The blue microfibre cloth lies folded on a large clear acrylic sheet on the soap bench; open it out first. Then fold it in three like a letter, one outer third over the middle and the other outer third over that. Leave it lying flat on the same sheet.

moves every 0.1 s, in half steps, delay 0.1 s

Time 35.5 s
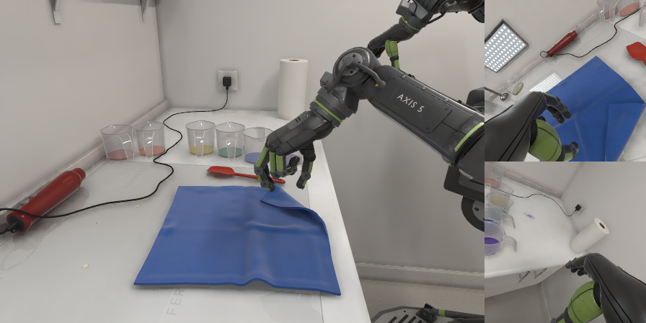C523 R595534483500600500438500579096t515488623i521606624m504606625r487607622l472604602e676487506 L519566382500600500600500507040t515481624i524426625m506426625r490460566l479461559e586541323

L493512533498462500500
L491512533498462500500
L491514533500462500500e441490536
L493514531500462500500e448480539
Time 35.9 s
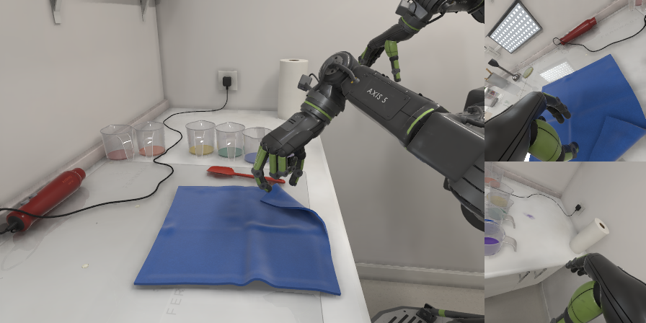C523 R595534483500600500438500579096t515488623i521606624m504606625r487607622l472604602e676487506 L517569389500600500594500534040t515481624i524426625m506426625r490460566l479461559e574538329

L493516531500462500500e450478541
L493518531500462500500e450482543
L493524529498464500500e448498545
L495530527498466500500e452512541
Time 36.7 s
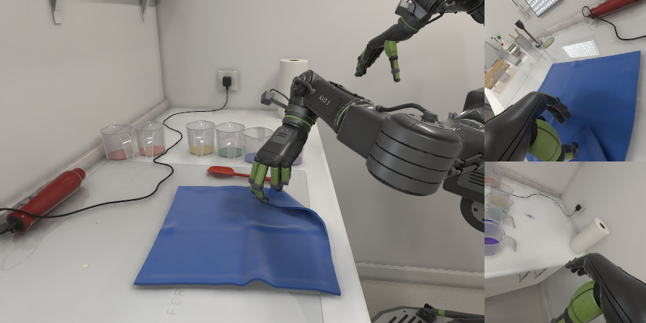C523 R595534483500600500438500579096t515488623i521606624m504606625r487607622l472604602e676487506 L514580399500600500568500573040t515481624i524426625m506426625r490460566l479461559e554537345

hold
hold
L502498502
L502502502
L504508502
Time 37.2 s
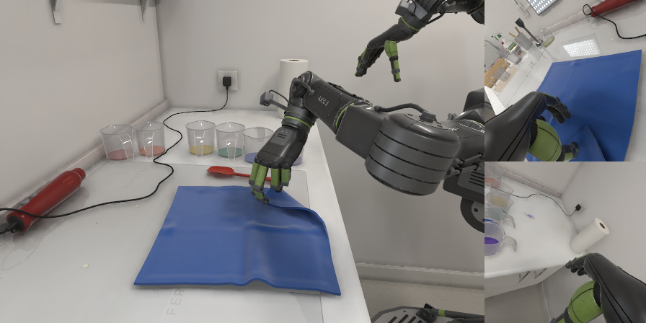C523 R595534483500600500438500579096t515488623i521606624m504606625r487607622l472604602e676487506 L514580399500600500568500573040t515481624i524426625m506426625r490460566l479461559e554537345

L504510500502500500500e508484497
L502510500e508482497
L502508500e506484499
L502508502e504486500
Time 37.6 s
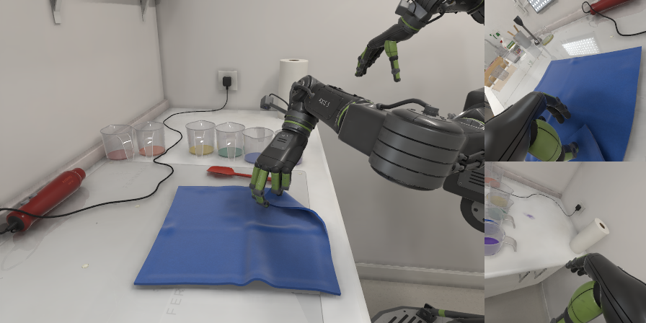C523 R595534483500600500438500579096t515488623i521606624m504606625r487607622l472604602e676487506 L515582399501600501568499573040t515481624i524426625m506426625r490460566l479461559e555535345

L502506502e504486500
L502506500e504486502
L502506500e504486502
L502506502e502488504
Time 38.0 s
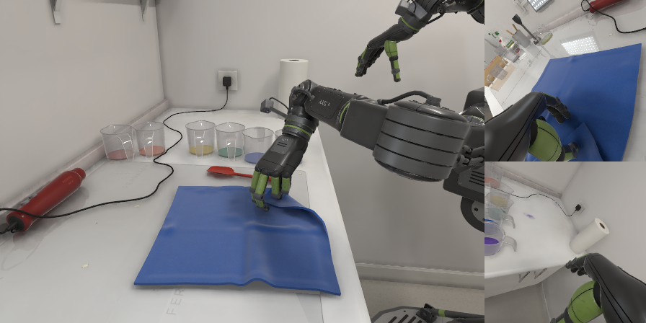C523 R595534483500600500438500579096t515488623i521606624m504606625r487607622l472604602e676487506 L515584399501600501568499573040t515481624i524426625m506426625r490460566l479461559e556531345

L502506502e502488504
L502506500t500497500e504484504
L502506502t500493499i499503500m500503500r500500498l500500499e504484502
L502496502t500488498i499505499m500505499r500500497l500500497e500504498
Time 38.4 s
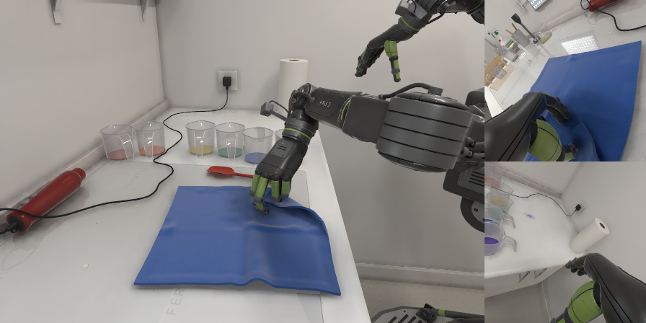C523 R595534483500600500438501579096t515488623i521606624m504606625r487607622l472604602e676487506 L515586399500600501568499573039t515480624i524426625m506426625r490460566l479461559e556528345

hold
Lt501492499i500504500m500504499r500500497l501500497
Lt501495499i500503500m500503499r500500497
L502498502i500503500m500503500l501499498
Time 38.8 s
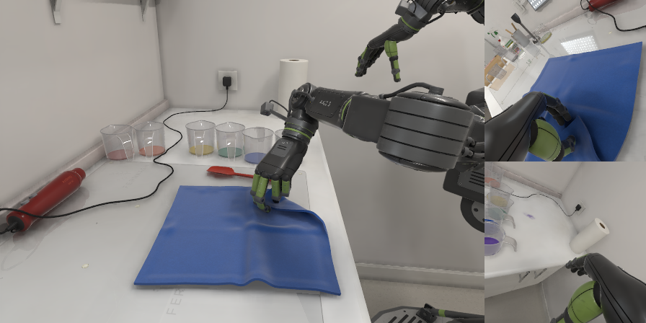C523 R595534483500600500438500579096t515488623i521606624m504606625r487607622l472604602e676487506 L515585399501600501568499573023t515469622i523431624m506431624r490460563l479461556e556529345

Lt500497500i500503500m500503500r500500497l500500498
Lt500500501l500500498
L500500502t499502501i500500501m500500501r500499497l500500498
L502504502m500500501r500499499l500499499e500492504
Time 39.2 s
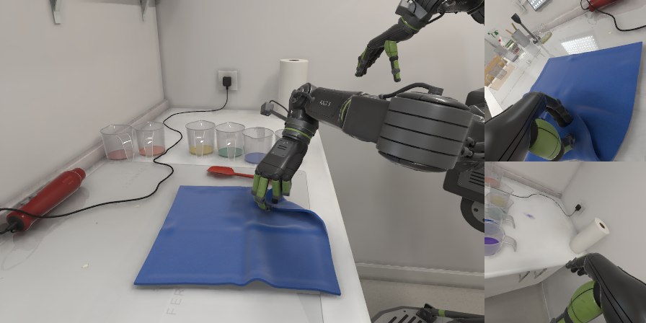C523 R595534483500600500438500579096t515488623i521606624m504606625r487607622l472604602e676487506 L515585399500600501568499573016t516466622i523435624m506435624r490460560l479460554e556529345

L502504502t499503501r499498500l500499500e502484504
L502498502t500503501r499499502l500500502e500502500
Lr500500503l500501503
Li500501500r500501503
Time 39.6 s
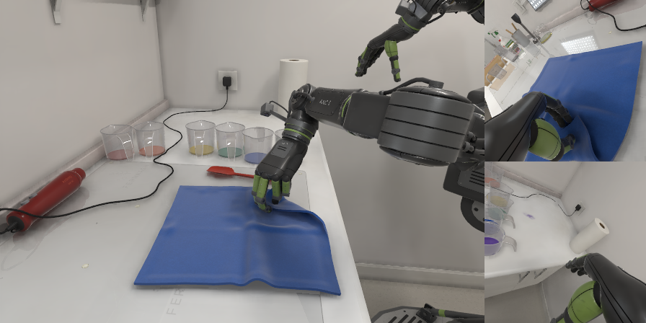C523 R595534483500600500438500579096t515488623i521606624m504606625r487607622l472604602e676487506 L515586399500600501568499573019t515468623i523434625m506435625r490459559l479459553e556528345

Ll500500502
Lr500500502
hold
Ll501500501
Lt500496499i500503499m500503499
L504500504t501490497i500506498m500505498r500500498l500500498e500490504
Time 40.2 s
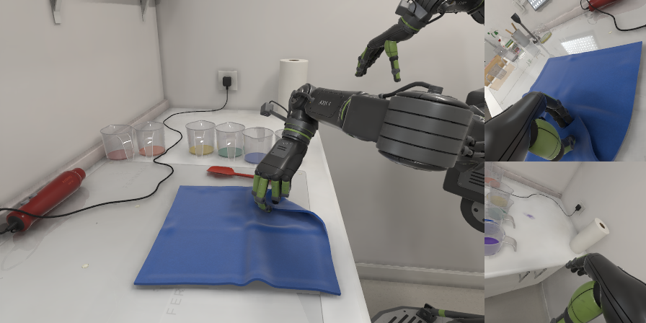C523 R595534483500600500438500579096t515488623i521606624m504606625r487607622l472604602e676487506 L515586399500600501568499573019t515469623i523435625m506435625r490459563l478460557e556529345

L507500505t501486496i499507498m500507498r500500497e501484506
L507498505l500500498e503482506
L505498506i500504499m500504499r500500497l501499498e503486506
L505498506t500496499i500504499l501499498e501488506
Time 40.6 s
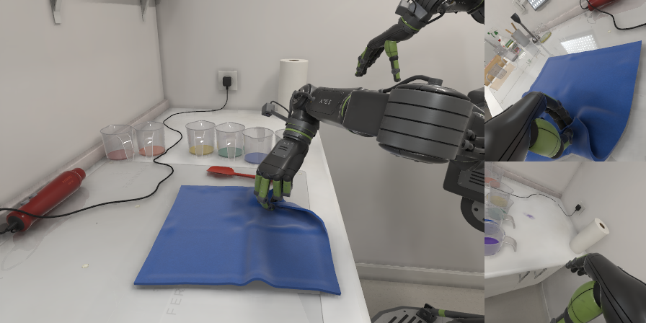C523 R595534483500600500438500579096t515488623i521606624m504606625r487607622l472604602e676487506 L516586399501600501568499573002t516458620i523440624m506441623r490459561l478460555e556527346

L507496505t500495499m500503499r500499497l500499498e501486506
L507496505i499504499l500500498e503484506
L505498506i499505499m500504499l500499498e502488504
Lt501494498r499499498e500498502
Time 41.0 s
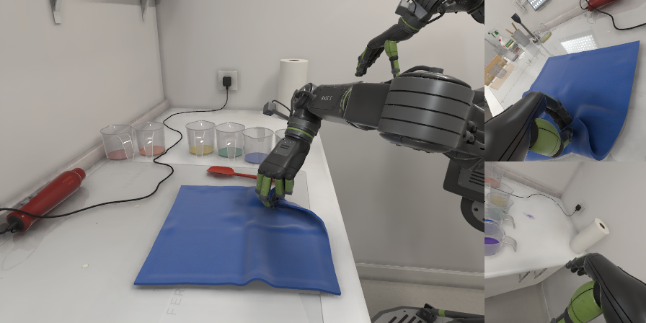C523 R595534483500600500438500579096t515488623i521606624m504606625r487607622l472604602e676487506 L517586400501600501568499573001t516457621i523440624m506441623r490458557l478459552e556523348

L502496502i500506499m500505499
Lr500499499
L504492502t501493498
L506486503i499506498m499505498e506482503
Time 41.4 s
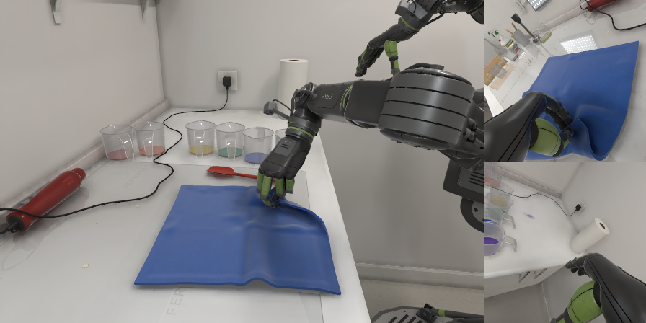C523 R595534483500600500438501579096t515488623i521606624m504606625r487607622l472604602e676487506 L517586401501600501568499573001t516457621i523441625m507442624r490458556l478458551e557523348

L509480505t500492497e509472507
L513478507i499507498m499506498e509472507
L515480509t501492497e509476507
L513484507t501491497e509478507
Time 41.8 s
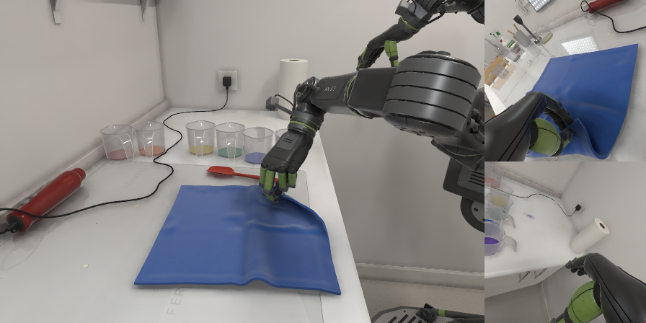C523 R595534483500600500438500579096t515488623i521606624m504606625r487607622l472604602e676487506 L519582402500600501568499573000t516458622i524442625m506443624r490457556l478458551e558517349

L509490505e507486505
hold
L502498500500498500500i498507498m500506498
L500498500
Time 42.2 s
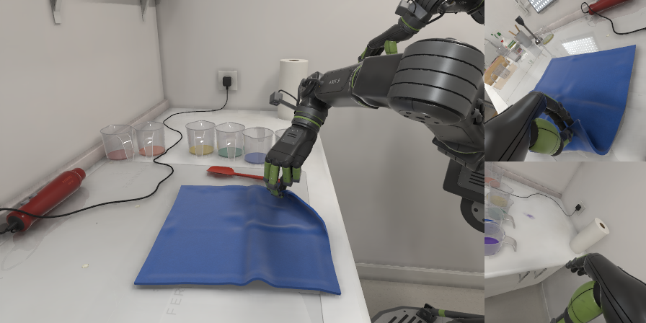C523 R595534483500600500438501579096t515488623i521606624m504606625r487607622l472604602e676487506 L520581403501600501568499573000t516458622i524442625m506443624r490457556l478458551e559515350

Lt501490496
Lt501489496m500506497
L506496503
L517494512495502507500e500474518
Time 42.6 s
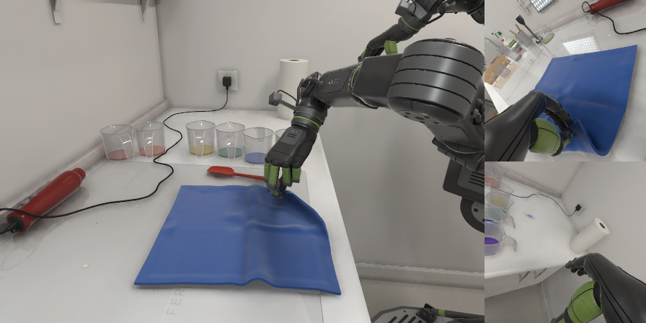C523 R595534483500600500438500579096t515488623i521606624m504606625r487607622l472604602e676487506 L520581402501600501568499574000t515458622i523443625m506444625r490457556l478458551e559515350

L530492521489502511500i499507497e500454540
L539494528485502513500e493454553
L543500530485504513500e492452563
L541510526487504511500m500507497e495452571
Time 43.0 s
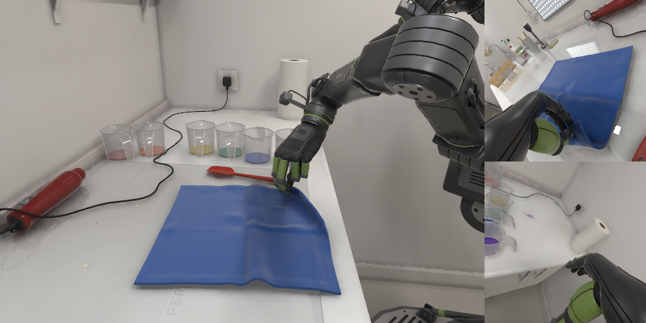C523 R595534483500600500438500579096t515488623i521606624m504606625r487607622l472604602e676487506 L525580406494600494568509572000t516458622i523443625m506443625r490457556l478458551e558508357

L536518523491502509500e490468567
L530520519495502507500
L521514512496502504500
L511506505
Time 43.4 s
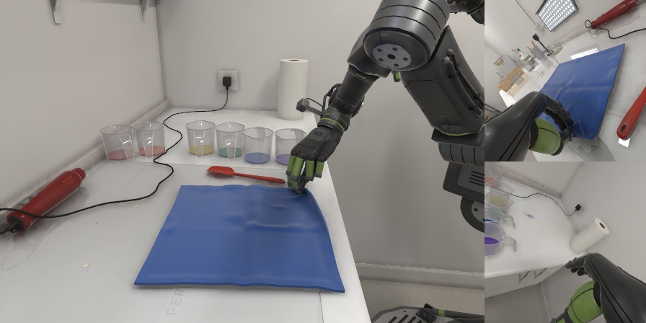C523 R595534483500600500438501579096t515488623i521606624m504606625r487607622l472604602e676487505 L533583411486598486569520570000t516457622i524443625m507443625r490457556l478458551e556500372

hold
hold
L502498502
hold
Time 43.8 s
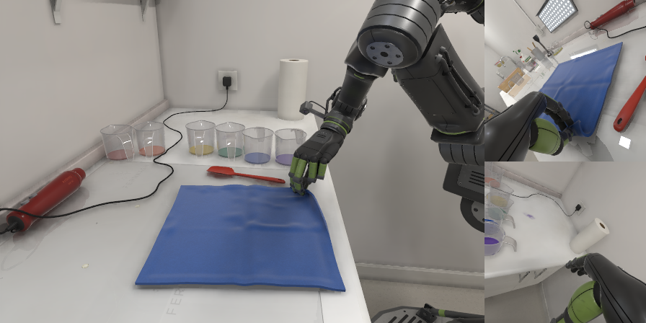C523 R595534483500600500438500579096t515488623i521606624m504606625r487607622l472604602e676487506 L534584411485598486569521569000t516457622i524443625m507443625r490457556l478458551e555500374

L504498502t501493497i499505498m499504497r500500501l500501501
L504496502502500498500t500506501i500496500m500495500r500501504l500502504
L504494504504500496500t499519502i500487500m500486500r500502508l501502506
L504494504504500496500t499522503i500485501m500484501r500501505l501502507
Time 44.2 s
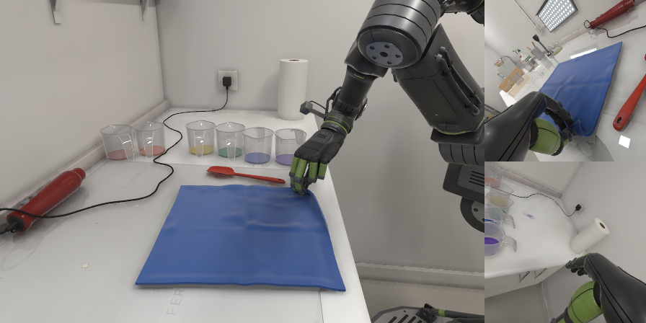C523 R595534483500600500438501579096t515488623i521606624m504606625r487607622l472604602e676487506 L534584412487598486569519569004t516460622i523441625m506441624r490458559l478460553e556501373

L504494504504500498500
L504496504504500498500t500508500i500495500r500500502l500500502
L506496503504500496500l500500501
L504494504504500496500
